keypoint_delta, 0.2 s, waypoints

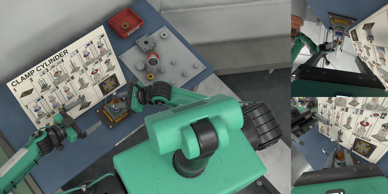R -66 1337 605, -82 57 8, 10 0 99, 30. L -167 1299 537, 72 21 66, -67 0 74, 110. Base. Camera 1436, 4 91 42, 100 -4 0

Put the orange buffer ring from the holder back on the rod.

R501505500500501504499501495 L500500500 B500500500
